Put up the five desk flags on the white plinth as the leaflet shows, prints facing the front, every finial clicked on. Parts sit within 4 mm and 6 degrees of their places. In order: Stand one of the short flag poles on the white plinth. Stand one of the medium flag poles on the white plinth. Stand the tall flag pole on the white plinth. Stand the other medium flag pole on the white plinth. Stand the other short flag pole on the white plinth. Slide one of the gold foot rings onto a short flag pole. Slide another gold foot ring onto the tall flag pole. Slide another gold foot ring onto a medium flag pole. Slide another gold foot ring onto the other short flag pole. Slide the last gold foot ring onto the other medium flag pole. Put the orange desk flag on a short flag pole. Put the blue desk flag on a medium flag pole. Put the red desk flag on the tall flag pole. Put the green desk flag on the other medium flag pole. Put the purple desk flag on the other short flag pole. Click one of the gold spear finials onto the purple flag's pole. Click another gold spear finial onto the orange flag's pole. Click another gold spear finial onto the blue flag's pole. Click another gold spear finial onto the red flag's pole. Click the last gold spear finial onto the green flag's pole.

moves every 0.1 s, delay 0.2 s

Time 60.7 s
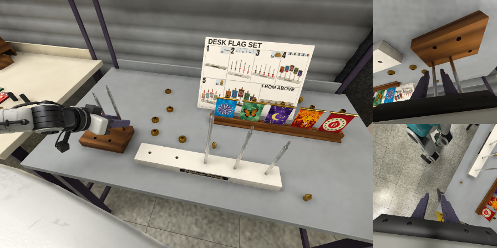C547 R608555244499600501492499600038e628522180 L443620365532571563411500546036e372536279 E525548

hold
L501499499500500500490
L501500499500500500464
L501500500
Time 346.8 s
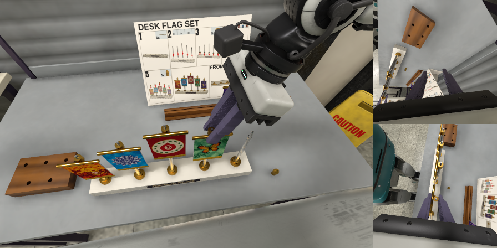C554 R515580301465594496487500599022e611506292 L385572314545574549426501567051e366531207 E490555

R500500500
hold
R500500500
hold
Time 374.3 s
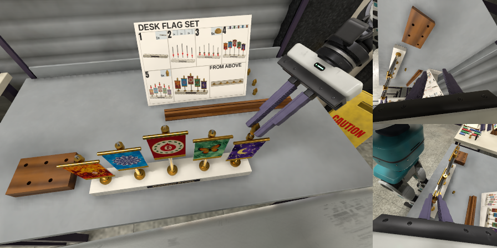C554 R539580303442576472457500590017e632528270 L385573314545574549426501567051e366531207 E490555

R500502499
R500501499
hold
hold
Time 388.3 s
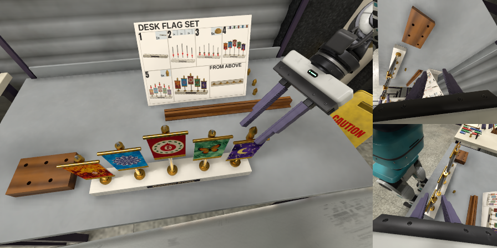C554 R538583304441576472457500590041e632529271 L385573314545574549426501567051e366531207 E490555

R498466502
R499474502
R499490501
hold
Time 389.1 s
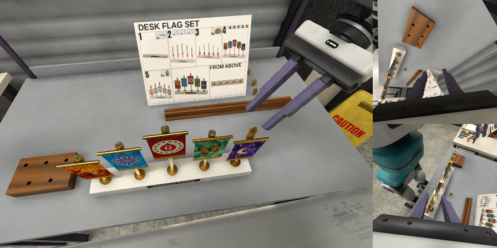C554 R538570304441576472457500590041e631527272 L385573314545574549426501567051e366531207 E490555

R483504538501495500500e473493535
R480506536501496500500e470493534
R476509533501496500500
R473516522
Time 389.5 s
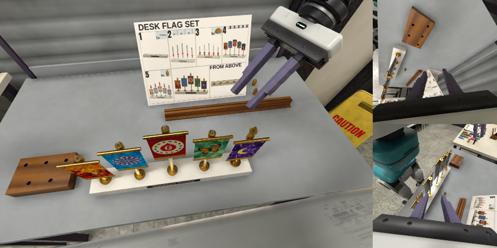C554 R532571320444576468450500587041e621524288 L385573314545574549426501567051e366531207 E490555

R471522511501499500500
R470527501
R469529496
R470529495
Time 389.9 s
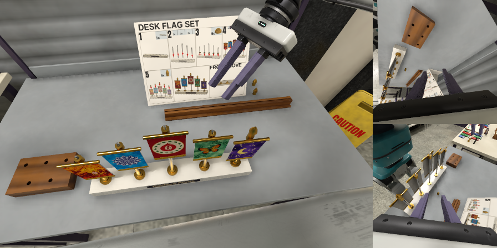C554 R520577330445576465446500584041e609525300 L385573314545574549426501567051e366531207 E490555

R471529496
R470529497e480509512
R471530498
R474531496
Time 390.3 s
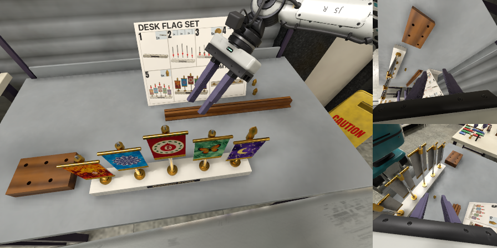C554 R506590328445576465446500584041e601531305 L385573314545574549426501567051e366531207 E490555

R478534493
R486536492
R494537492
R499535492
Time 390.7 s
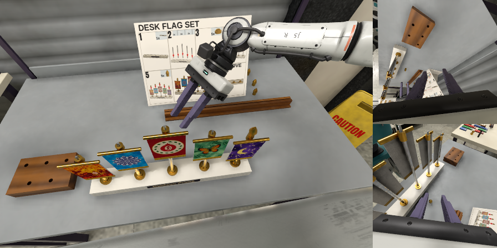C554 R495605326445576465446500584041e592537309 L385573314545574549426501567051e366531207 E490555

R501530492
R501522494e498507500
R500514496
R500506498
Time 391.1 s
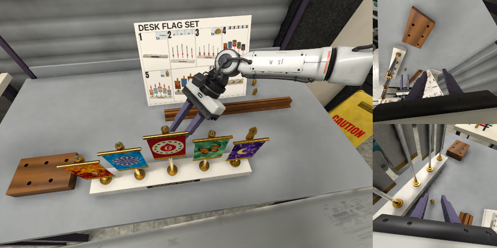C554 R493620323445576466446499584041e591545309 L385573314545574549426501567051e366531207 E490555

hold
hold
R500500500
hold
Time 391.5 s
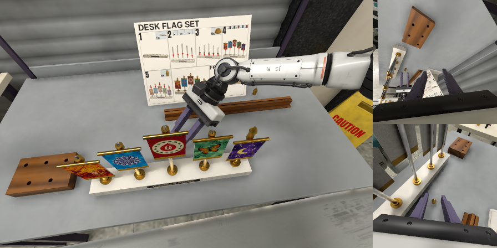C554 R493624321445576466447499584041e591545309 L385573314545574549426501567051e366531207 E490555

R500502500
R500505500
R499506500
R499505500
R499505500
R500506500
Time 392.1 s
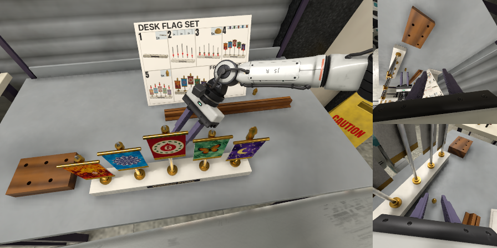C554 R493625321445576466447499584041e590546309 L385573314545574549426501567051e366531207 E490555

R500506500
R500505499
R500505499
R500506500
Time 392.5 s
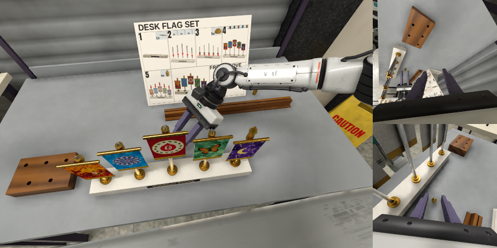C554 R493628321445576466447499585041e589548309 L385573314545574549426501567051e366531207 E490555

R500506500
R500505500
R500505500
R500505500
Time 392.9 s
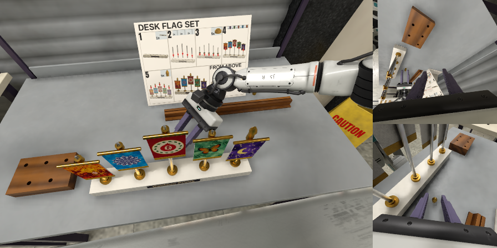C554 R493630321445576466446499584041e589549309 L385573314545574549426501567051e366531207 E490555

R500505500
R500505500
hold
hold
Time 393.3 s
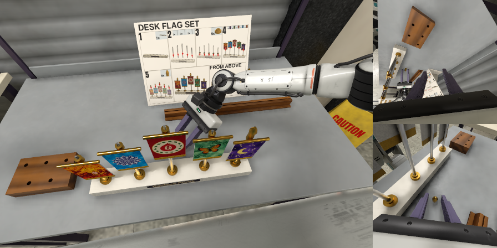C554 R493633321445576466447499584041e588550309 L385573314545574549426501567051e366531207 E490555

hold
R500500500500500500460
hold
hold
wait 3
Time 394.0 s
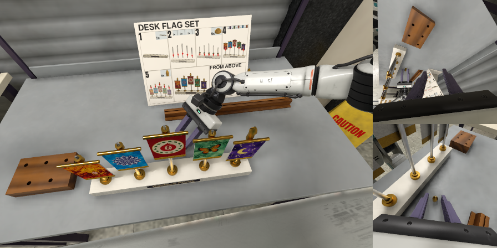C554 R493633321445576466446499584040e588551309 L385573314545574549426501567051e366531207 E490555

R500498501
R501492501
R501484501
R500477500
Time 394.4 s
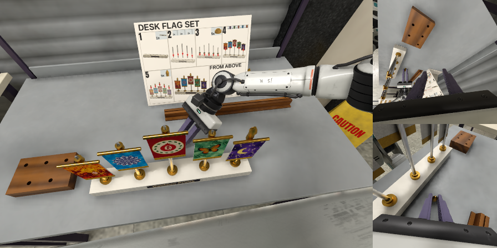C554 R493633321445576466446499584017e588551309 L385573314545574549426501567051e366531207 E490555

R500477500
R500486500
hold
hold
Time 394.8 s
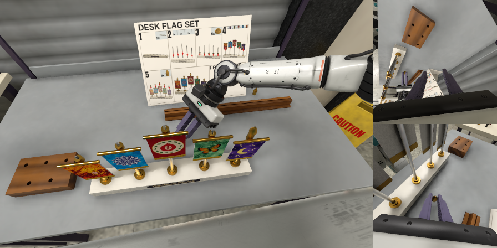C554 R493624321445576466447499585017e591546309 L385573314545574549426501567051e366531207 E490555

R496479500
R490457501
R486451501500500499500e494472506
R481455499
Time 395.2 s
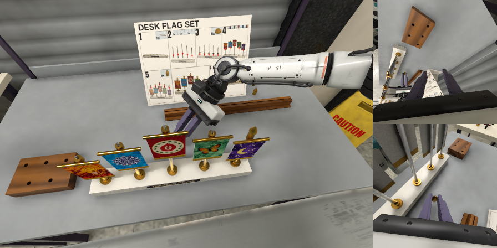C554 R492619321445576466447499585017e591544309 L385573314545574549426501567051e366531207 E490555

R473461497499501500500
R466465495500502500500
R464468493500503500500
R463469492500504501500
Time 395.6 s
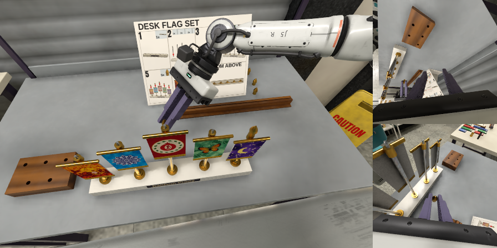C554 R484599321445577466447500585017e586533312 L385572314545574549426501567051e366531207 E490555

R462469491500503501500
R462469491500503501500e471479503
R462469491500503500500
R463471491500503500500
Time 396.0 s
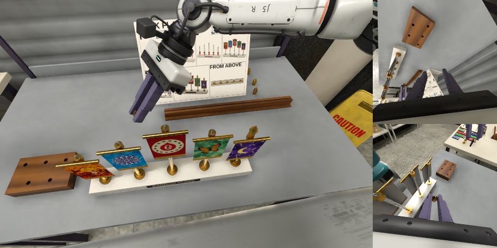C554 R467585318444577469451500587017e575525314 L385572314545574549426501567051e366531207 E490555

R464474486500503501500
R468478479500503501500
R476487468
R483495458
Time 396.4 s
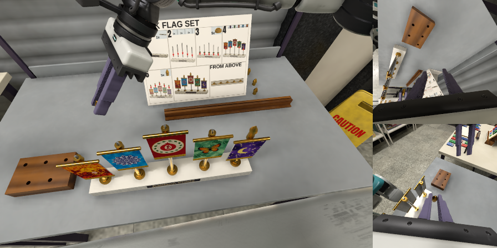C554 R451572313443577471455500589017e562517314 L385572314545574549426501567051e366531207 E490555

R486500453
R488503455
R492509472
R496514491
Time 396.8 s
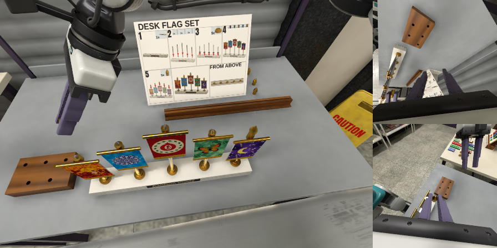C554 R441568296442577472457500590017e555510312 L385572314545574549426501567051e366531207 E490555

R499514500e497503501
R500510501e499501501
R500505500
hold
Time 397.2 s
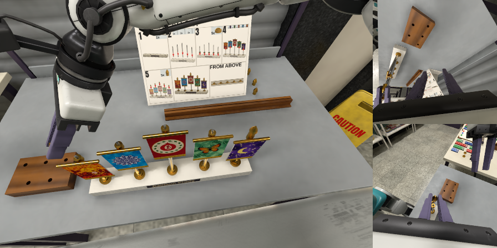C554 R439574288442576472456500590017e552510312 L385572314545574549426501567051e366531207 E490555

hold
hold
hold
R503501502
R506503503
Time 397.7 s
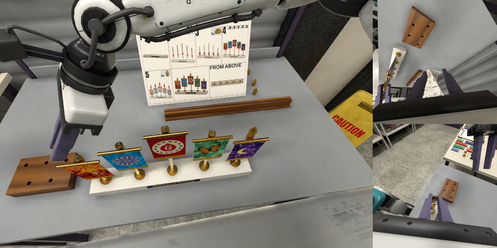C554 R439576289442576472456500590017e552510312 L385573314545574549426501567051e366531207 E490555

R507504503
R507503502
R504505501
R501507501
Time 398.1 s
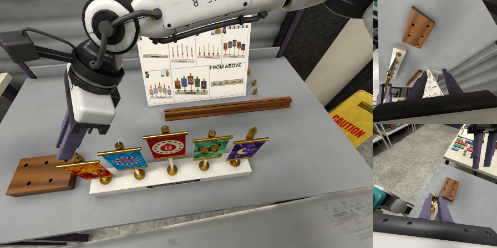C554 R441577290442576472457500590017e554511313 L385573314545574549426501567051e366531207 E490555

R500507501
R500505500
hold
hold
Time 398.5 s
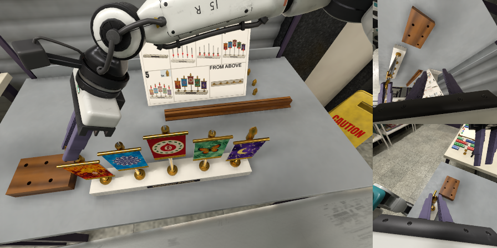C554 R442579290442576472456500590017e555512313 L385573314545574549426501567051e366531207 E490555

hold
hold
R499500499
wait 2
R500501500
hold
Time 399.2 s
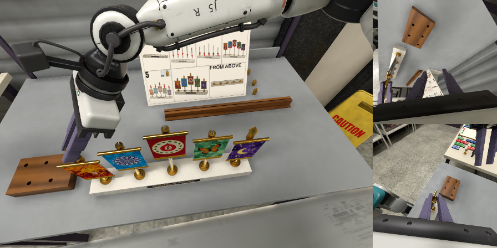C554 R442580290442576472456500590017e554513313 L385573314545574549426501567051e366531207 E490555

R499501500
R499502500
hold
R500501500
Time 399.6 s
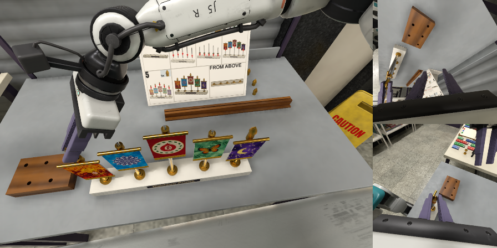C554 R442580290442576472456500590017e554513313 L385573314545574549426501567051e366531207 E490555

R501501500
hold
R500501500
R500501500
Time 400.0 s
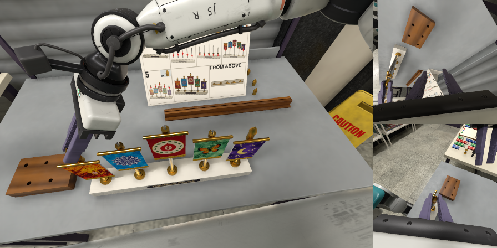C554 R442581290442576472456500590017e554513313 L385573314545574549426501567051e366531207 E490555

R500501500
R500501500
R499501500
R499501500
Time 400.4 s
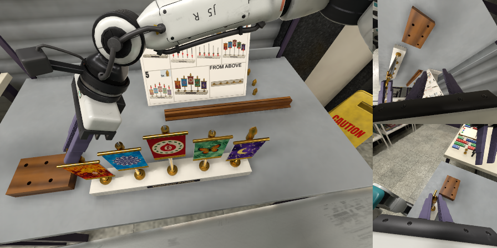C554 R442581290442576472456500590017e554513313 L385573314545574549426501567051e366531207 E490555

R499501500
R500502500
hold
R500501500
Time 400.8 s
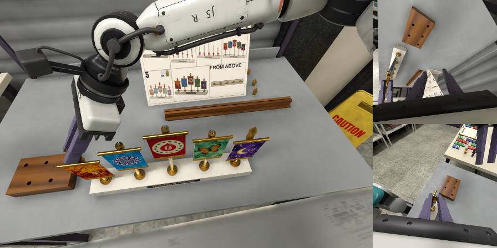C554 R441582290442576472456500590017e554514313 L385573314545574549426501567051e366531207 E490555

R500501501
R500502501
hold
R500501500
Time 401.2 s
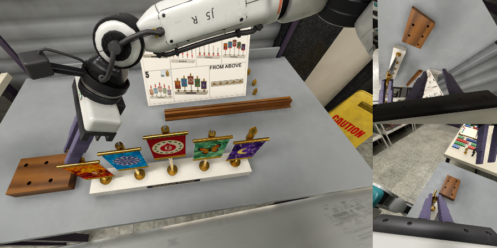C554 R441582290442576472456500590017e553514313 L385573314545574549426501567051e366531207 E490555

R500501500
hold
R500501500
hold
hold
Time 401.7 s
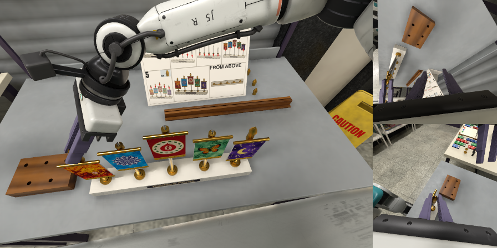C554 R441583290442576472456500590017e553514313 L385573314545574549426501567051e366531207 E490555

hold
R500501501
R500501502
R500501502
R500502502
R500503502
R500503501
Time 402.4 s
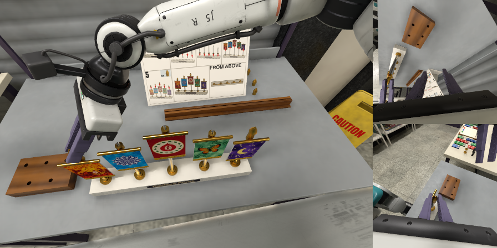C554 R441583291442576472456500590017e554515313 L385573314545574549426501567051e366531207 E490555

R500504500
hold
R501505499
R501506499
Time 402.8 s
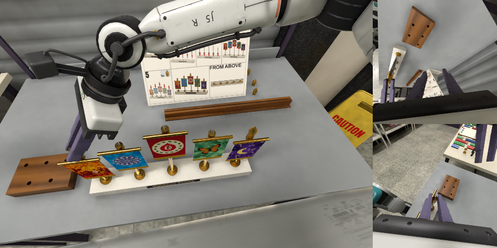C554 R441583291441576472457499590017e554515314 L385573314545574549426501567051e366531207 E490555

hold
R501507499
R501509499
R501509499500500498500
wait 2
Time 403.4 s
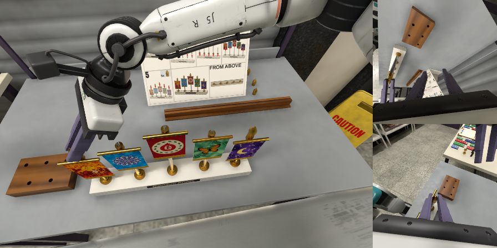C554 R441583291440575472457499590017e554516314 L385573314545574549426501567051e366531207 E490555

R501506499
R501504500
R501501500
R500499499
hold
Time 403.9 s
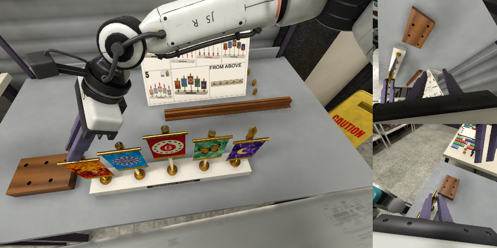C554 R441583291441576472457499590017e554515314 L385573314545574549426501567051e366531207 E490555

hold
R500499500
hold
hold
hold
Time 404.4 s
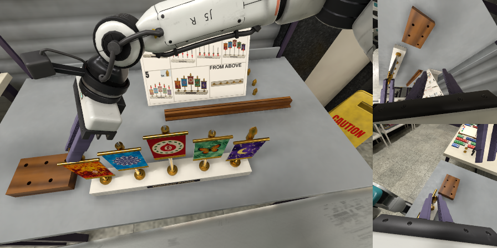C554 R441583291442577473457500590017e553515313 L385573314545574549426501567051e366531207 E490555

R500501500
R500502500
hold
R500502500499500500500
R500503500
R500500500
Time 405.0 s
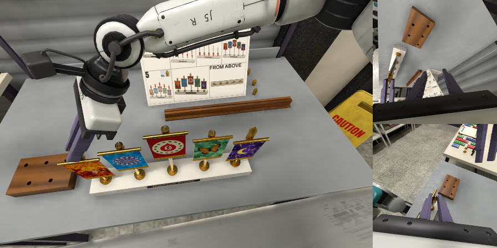C554 R441583291442577472457500590017e553515313 L385573314545574549426501567051e366531207 E490555

hold
hold
hold
hold
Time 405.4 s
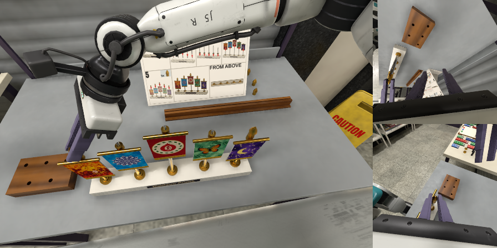C554 R441583291442576472457500590017e553515314 L385573314545574549426501567051e366531207 E490555

hold
R500500500500500500524
hold
hold
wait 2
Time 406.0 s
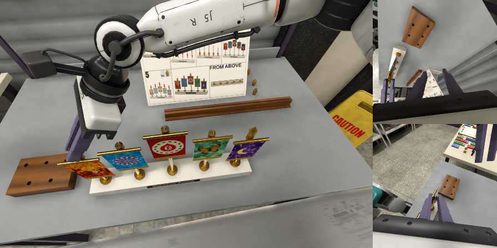C554 R441583291442576472457500590017e553515314 L385573314545574549426501567051e366531207 E490555

hold
R500495500
R500485500
R501473500
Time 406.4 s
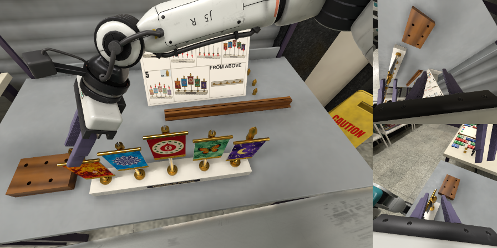C554 R441583291442576472457500590041e553515313 L385573314545574549426501567051e366531207 E490555

R502463500
R501466499
R500482499
R500496500
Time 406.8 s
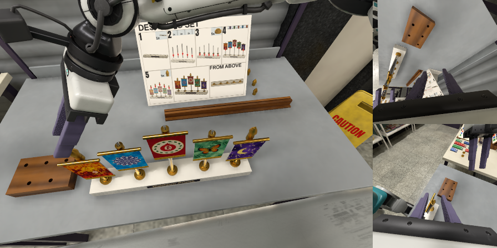C554 R441570291442576472457500590041e555510312 L385573314545574549426501567051e366531207 E490555

R500500500500500500500
hold
hold
R510496519500502500500
R520491538500505500500
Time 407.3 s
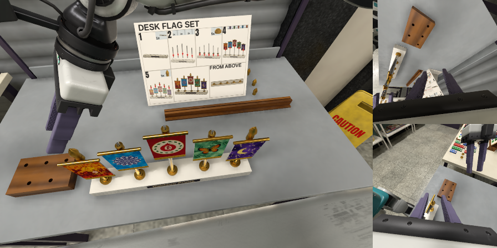C554 R441567291442576472457500590041e555508312 L385573314545574549426501567051e366531207 E490555

R524491546500506500500
R524494546500506500500
R526496545500507500500e525502499
R530498542501509500500
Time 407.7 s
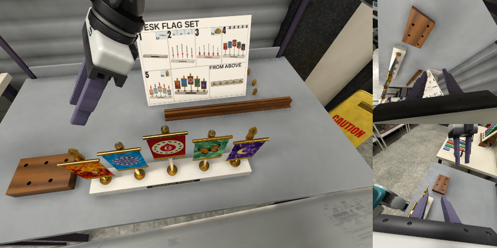C554 R450564307440576477463500593041e563510312 L385573314545574549426501567051e366531207 E490555

R536501535501511500500
R541504528500513500500
R544505524500514500500
R547506521500514499500
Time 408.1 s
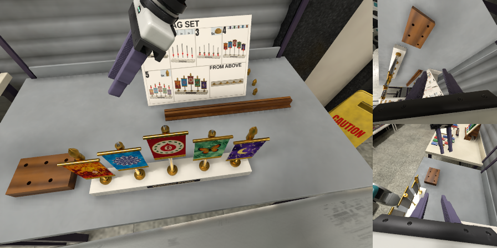C554 R465564324437576486478499598041e577510311 L385573314545574549426501567051e366531207 E490555

R548505520500515499500e542497481
R548505520500515500500e540498479
R548506520500515500500e538501478
R549507519500515499500
